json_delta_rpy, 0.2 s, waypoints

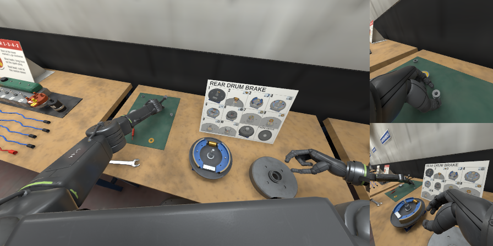R 233 -372 221, -5 76 -64, 100 7 0, 19, tips 12 23 104, 20 55 105, 6 55 105, -8 33 56, -18 33 50. L 723 128 21, 38 -38 -84, -71 -71 0, 17, tips 13 -19 104, 13 -60 106, 5 -37 62, -8 -34 56, -18 -33 50. Base. Head -3 54. Camera 125 -6 643, 58 -3 -81, -5 -100 0

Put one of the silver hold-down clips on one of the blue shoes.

{"right": {"position": {"x": 0.0, "y": -0.1, "z": 0.0}, "rotation": {"roll": 0.0, "pitch": -0.1, "yaw": 0.0}, "thumb": {"thumb_x": 0.1, "thumb_y": -0.7, "thumb_z": 0.0}, "index": {"index_x": -0.3, "index_y": -0.2, "index_z": -0.1}, "ring": {"ring_x": 0.0, "ring_y": 0.4, "ring_z": -0.3}, "little": {"little_x": 0.4, "little_y": -0.4, "little_z": -0.3}}, "left": {"position": {"x": 2.5, "y": -2.3, "z": -6.7}, "rotation": {"roll": 0.1, "pitch": -0.1, "yaw": 0.1}, "thumb": {"thumb_x": -0.1, "thumb_y": -0.1, "thumb_z": 0.1}, "index": {"index_x": -0.1, "index_y": -0.2, "index_z": 0.0}, "middle": {"middle_x": 0.7, "middle_y": 0.0, "middle_z": 0.2}, "ring": {"ring_x": -0.1, "ring_y": 0.6, "ring_z": -0.4}, "little": {"little_x": 1.0, "little_y": 0.0, "little_z": 0.0}}}
